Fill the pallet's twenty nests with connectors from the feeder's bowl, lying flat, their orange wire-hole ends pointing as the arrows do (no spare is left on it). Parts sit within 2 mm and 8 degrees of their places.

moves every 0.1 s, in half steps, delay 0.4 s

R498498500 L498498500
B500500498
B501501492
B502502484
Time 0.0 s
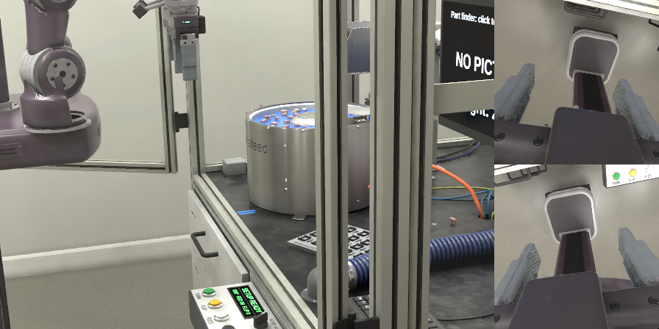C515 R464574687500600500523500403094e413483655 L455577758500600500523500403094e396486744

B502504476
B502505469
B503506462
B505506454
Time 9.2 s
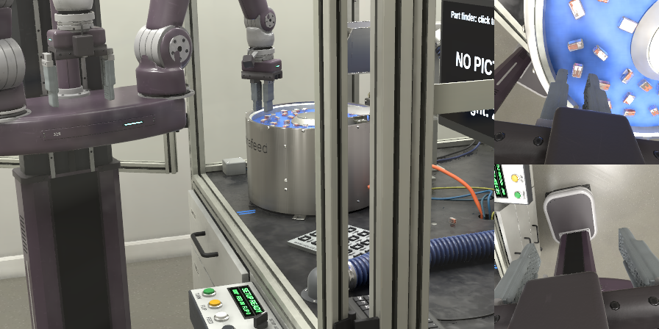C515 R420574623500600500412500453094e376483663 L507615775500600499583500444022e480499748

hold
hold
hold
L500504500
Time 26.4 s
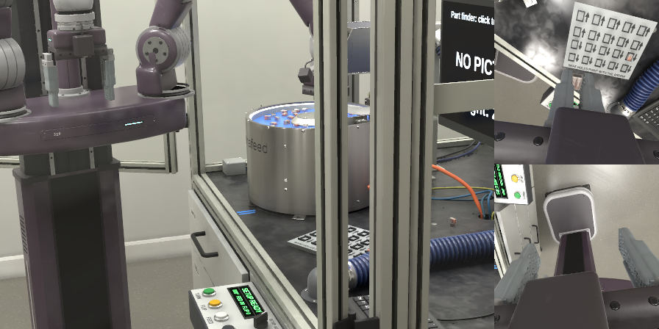C515 R420574622500600500412500453094e376483663 L541612691499600501570501428012e498503702

L519570429
L517580438499502498500
L517586448
L515590456
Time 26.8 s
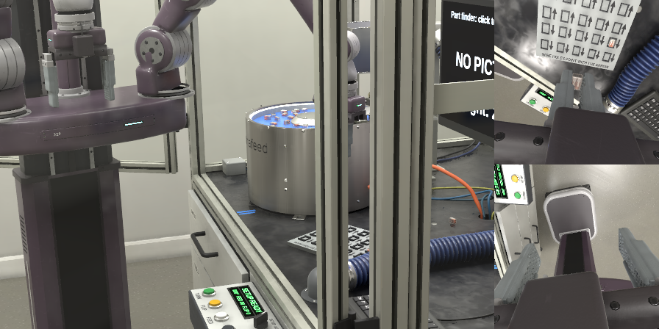C515 R420574622500600500412500453094e376483663 L547624670499600501569501427012e505515690

L510592465
L508588477
L503578486
L498566493
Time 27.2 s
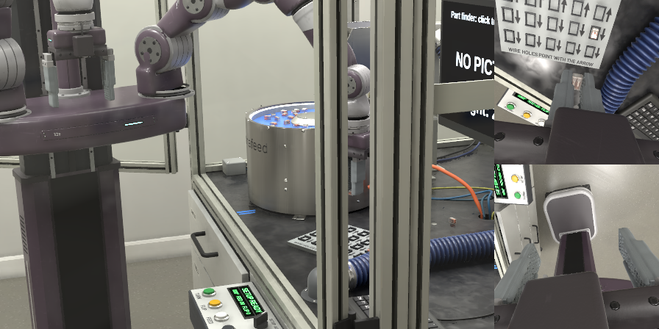C515 R420574622500600500412500453094e376483664 L551639659499600501568502427012e512532681

L496546499
L496528501
L498514501498502500500
hold
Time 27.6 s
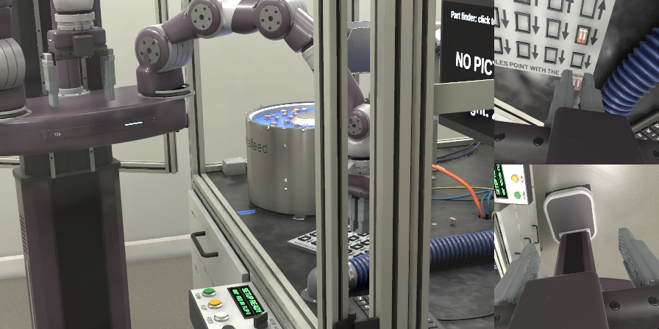C515 R420574622500600500412500453094e376483664 L552658655499600501568501427012e515547677

hold
hold
L498500501
L498504501
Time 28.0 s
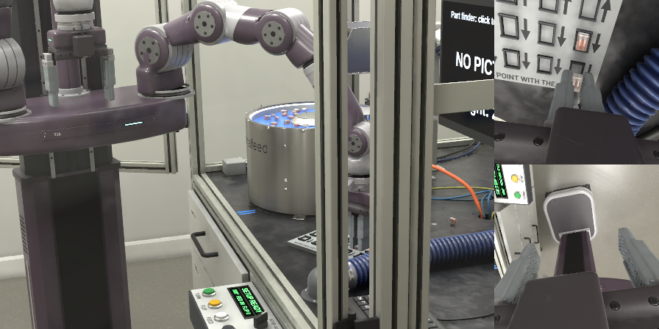C515 R420574622500600500412500453094e376483664 L552663655499600500567501426012e516551677

L500508502
L500510502
L500508502
L498506501
L498504501
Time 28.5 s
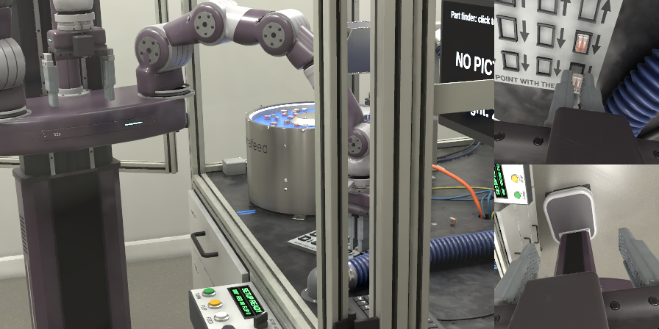C515 R420574622500600500412500453094e376483664 L552664655499600500567500426012e516552677

hold
L498496501
hold
hold
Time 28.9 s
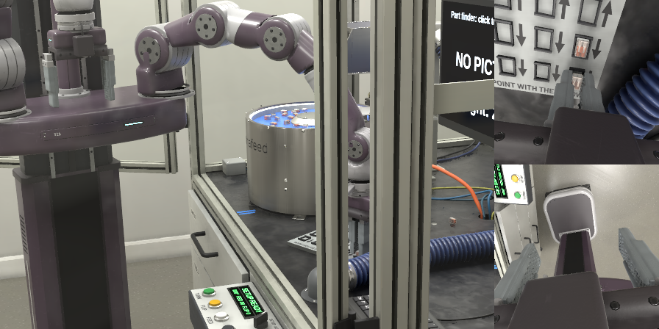C515 R420574622500600500412500453094e376483664 L553666655500600500567500426012e516554677

hold
hold
hold
hold
L496498501500498500500
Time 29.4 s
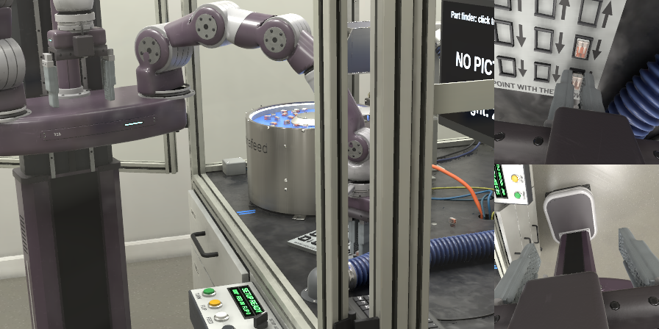C515 R420574622500600500412500453094e376483664 L553666655500600500567500426012e516554677

hold
L498500501
hold
L498500500
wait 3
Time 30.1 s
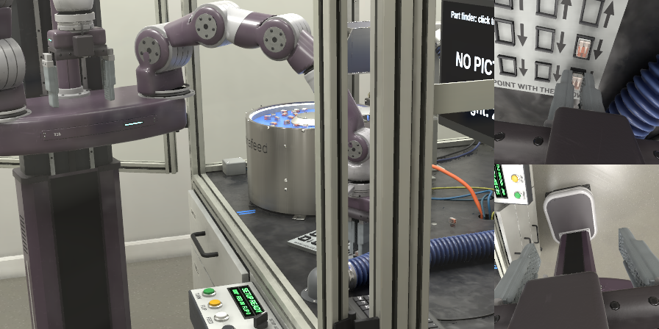C515 R420574622500600500412500453094e376483664 L552667655499600500568501427012e516554677

L498500500
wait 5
L500500502
hold
hold
L498498500
hold
hold
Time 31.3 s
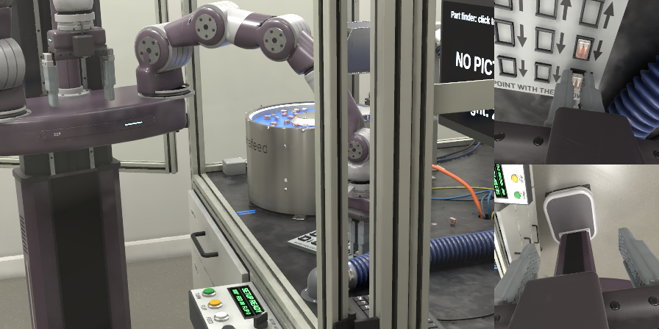C515 R420574622500600500412500453094e376483663 L553667656499600500568501427012e516554677

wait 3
L500496502
hold
L498496501
hold
hold
L498498501500500500507
hold
hold
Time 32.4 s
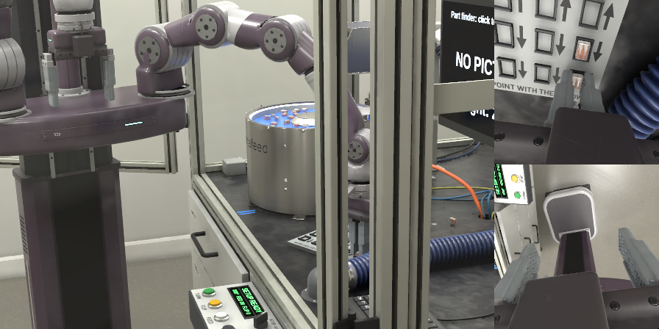C515 R420574622500600500412500453094e376483664 L553667656499600500568500427012e516554677

hold
L498486501
L500474502
L500456502
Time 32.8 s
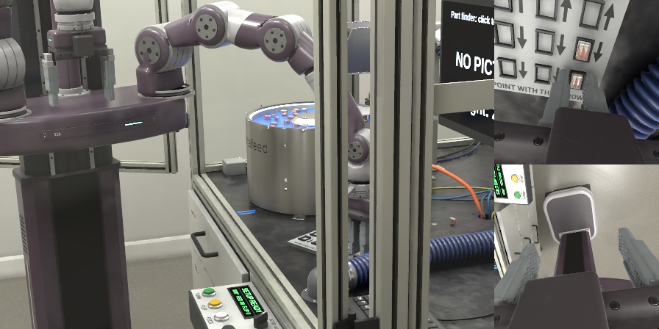C515 R420574622500600500412500453094e376483664 L553667656499600500568501427019e516554677

L498440501
L494422509500498500500
L489410518500496500500
L485404527500492500500
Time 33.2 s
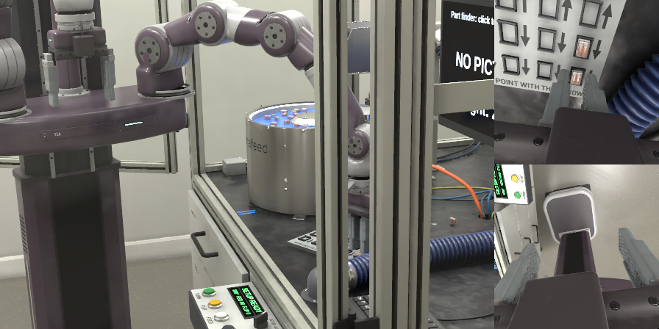C515 R420574622500600500412500453094e376483664 L553660656500600500568500427019e516550678

L483406537502486500500
L480410549501482502500
L474414556501480502500
L470422565502480500500
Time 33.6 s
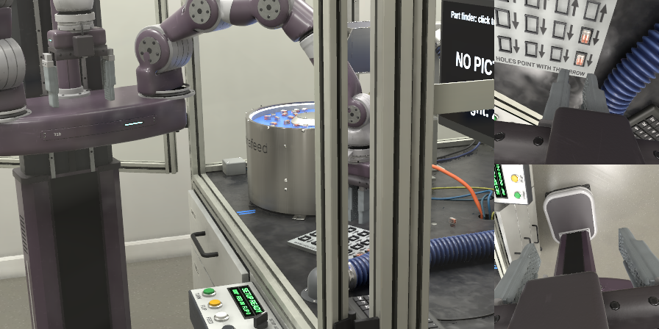C515 R420574622500600500412500453094e376483664 L551644659500600499570499429019e512533681

L468430574502478500500
L466438580501478502500
L463446584501478502500
L462454588501478502500
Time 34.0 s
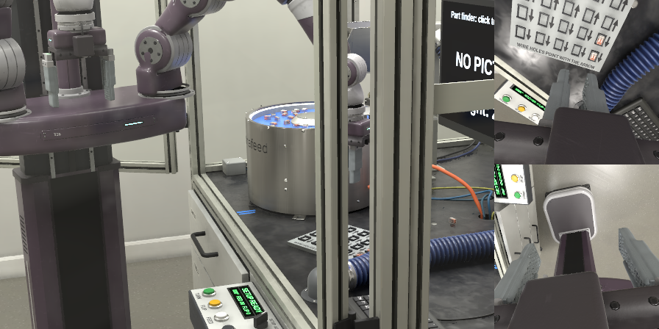C515 R420574622500600500412500453094e376483663 L547626670501600500579499439019e505515690

L462460590501478502500
L459466593502480500500
L459470595502480500500
L459474595501478502500
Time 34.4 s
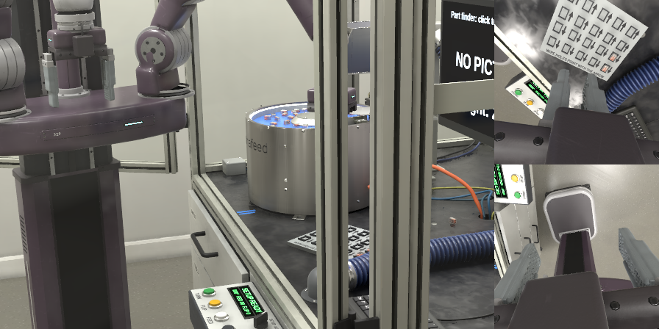C515 R420574622500600500412500453094e376483663 L540614688500600499588499453019e497503702

L461476595501478502500
L458482597502478500500
L456486596502478500500
L454486596502480500500
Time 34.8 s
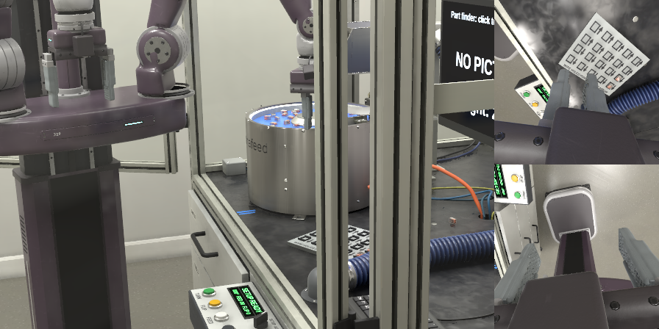C515 R420574622500600500412500453094e376483663 L530607711500600499595500469019e488496713

L454486598503480503500
L456490596503482503500
L459494595504486501500
L461508592502492500500
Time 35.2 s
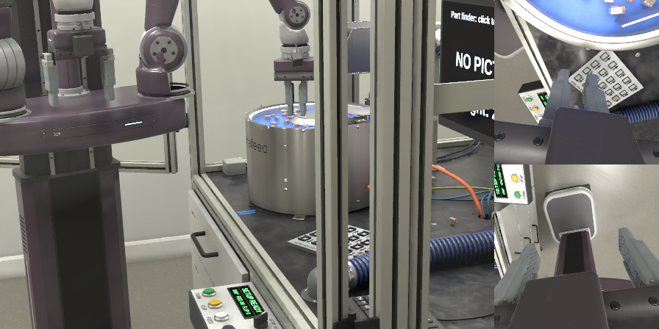C515 R420574623500600500412500453094e376483663 L523604728501600498598499483019e480492722

L465524584502496500500
L476542558
L487552528
L494544509
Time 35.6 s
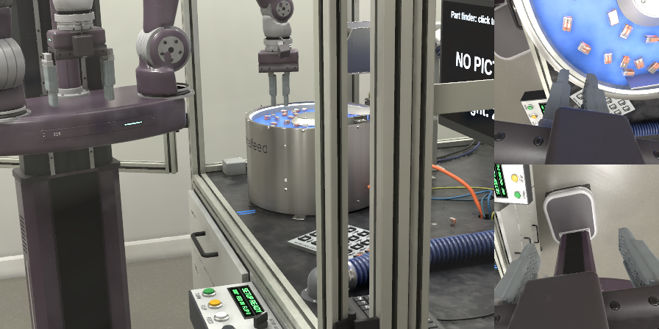C515 R420574623500600500412500453094e376483663 L514604749501600499600499493019e476491730

L498530501
L498514500
hold
L498498500
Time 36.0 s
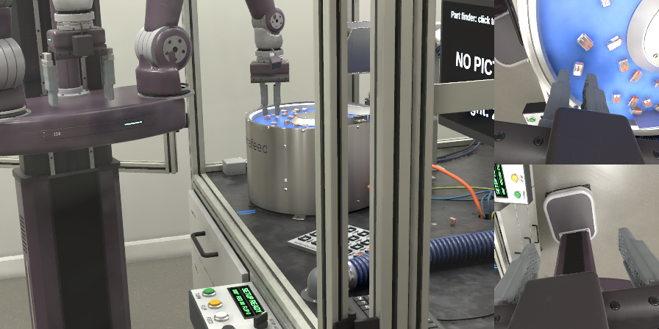C515 R420574623500600500412500453094e376483663 L511614757500600499600500494019e481496738

hold
hold
hold
hold
L500500498
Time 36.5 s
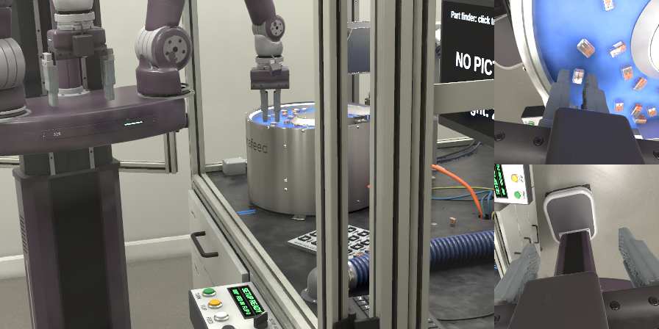C515 R420574623500600500412500453094e376483663 L511616757500600500600500494019e483497738

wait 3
L498500500
L499506498
L499510496
L499510496
L499508496
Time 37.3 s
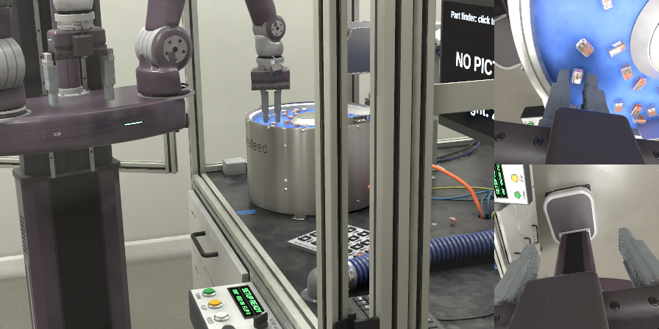C515 R420574623500600500412500453094e376483663 L512616757500600500600500494019e483498738

L499508498
L498506500
hold
hold
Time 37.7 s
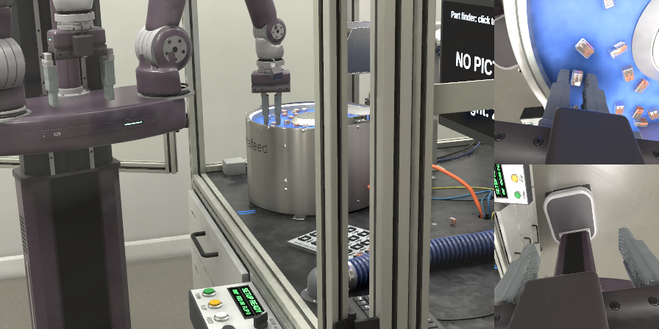C515 R420574623500600500412500453094e376483663 L512618756500600500600500494019e485499739

L499498498500498500490
hold
hold
hold
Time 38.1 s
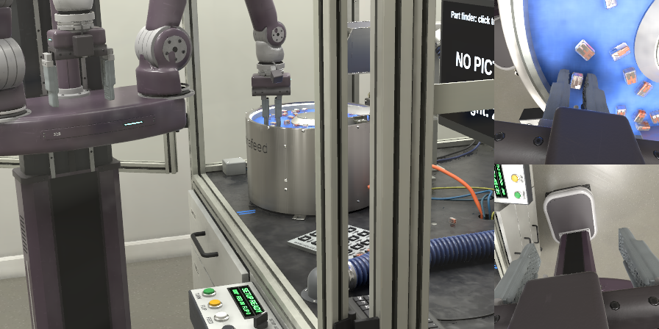C515 R420574623500600500412500453094e376483663 L512619756500600500600500494019e485500739

hold
hold
L498486500
L498474500
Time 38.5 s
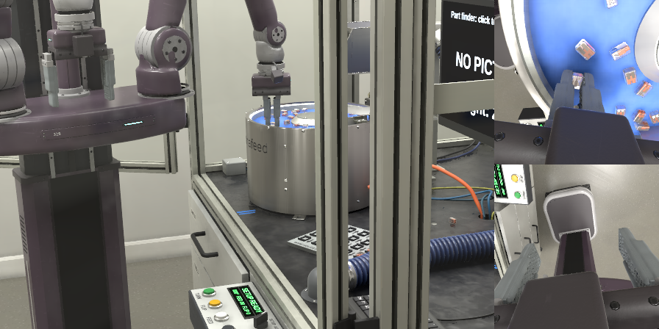C515 R420574623500600500412500453094e376483663 L512619756500600500600500494012e485500739

L499456498
L500444490
L512438468500502500500
L526444443500504502500
L536466420500508502500
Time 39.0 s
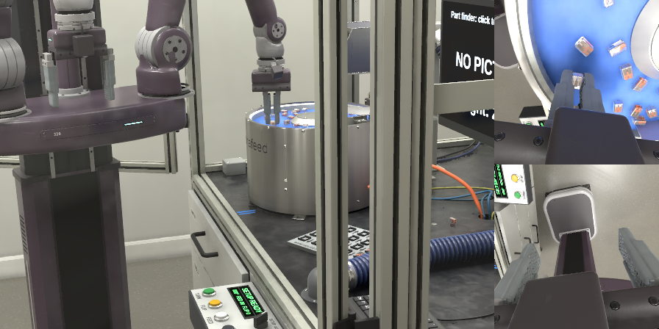C515 R420574623500600500412500453094e376483663 L512614756500600500600500494012e482497737

L542492409500512500500
L544504404498518500500
L544508404498522500500
L541510405498524500500
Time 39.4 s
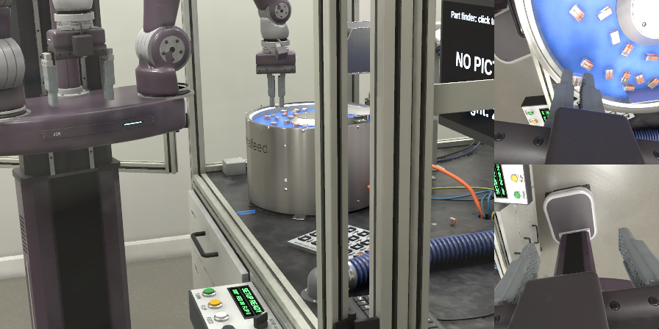C515 R420574623500600500412500453094e376483663 L517604745500600501600500491012e478491728

L539512405496524499500
L539514405496524499500
L542518403498522500500
L541526405499522498500
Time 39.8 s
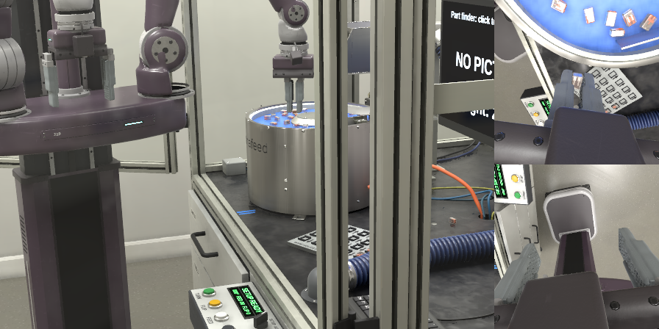C515 R420574623500600500412500453094e376483663 L528606722499600501597501474012e484493720

L540532409497524497500
L538540412496524499500
L539548415498524500500
L538556421499524498500
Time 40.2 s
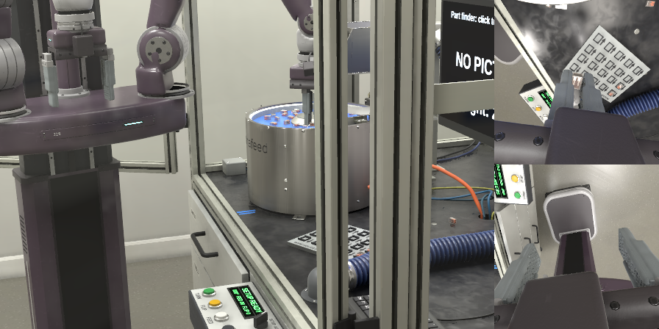C515 R420574622500600500412500453094e376483663 L536609704499600501592501461012e492498710

L535562424497524497500
L530572433496524499500
L526582443498524500500
L523588456499522498500
